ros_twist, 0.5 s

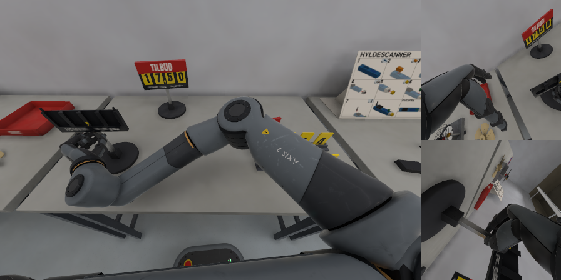R 466 332 128, 99 -4 -12, 4 100 1, 8, tips 17 34 123, 24 58 125, 6 58 124, -14 43 57. L 470 522 372, 0 0 -100, -100 0 0, 96, tips 17 13 122, 29 -106 123, 6 -107 125, -18 -107 121. Base. Camera 129 -5 458, 67 -5 -74, -8 -100 0

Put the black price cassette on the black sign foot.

right_twist: {linear: {x: -0.001, y: 0.001, z: -0.010}, angular: {x: 0.00, y: 0.00, z: 0.00}}
right_gripper: {position: 0.000}
right_thumb: {thumb_x: 0.000, thumb_y: 0.000, thumb_z: 0.000}
right_index: {index_x: 0.000, index_y: 0.000, index_z: 0.000}
right_middle: {middle_x: 0.000, middle_y: 0.000, middle_z: 0.000}
right_ring: {ring_x: 0.000, ring_y: 0.000, ring_z: 0.000}
left_twist: {linear: {x: 0.000, y: 0.000, z: 0.000}, angular: {x: 0.00, y: 0.00, z: 0.00}}
left_gripper: {position: 0.096}
left_thumb: {thumb_x: 0.000, thumb_y: 0.000, thumb_z: 0.000}
left_index: {index_x: 0.000, index_y: 0.000, index_z: 0.000}
left_middle: {middle_x: 0.000, middle_y: 0.000, middle_z: 0.000}
left_ring: {ring_x: 0.000, ring_y: 0.000, ring_z: 0.000}
cmd_vel: {linear: {x: 0.000, y: 0.000}, angular: {z: 0.000}}
